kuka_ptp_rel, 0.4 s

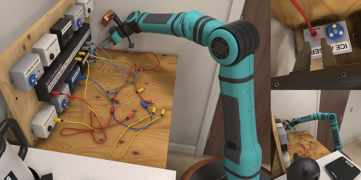R joints 67 15 94 56 43 -80, 516 -743 75, 74 -29 -60, 36 93 -1, 20. Camera 555 428 738, -13 -75 -65, -98 18 -1

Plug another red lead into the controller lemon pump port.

PTP_REL {A1 0.14, A2 -0.17, A3 -0.04, A4 -0.16, A5 0.23, A6 0.16}
